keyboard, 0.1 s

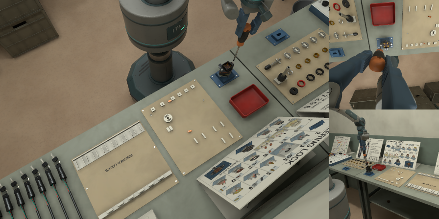R 231 705 633, -5 100 -2, -98 -6 -18, 31. Camera 964, -5 90 43, 100 5 0

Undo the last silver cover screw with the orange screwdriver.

> w3 e12 x31
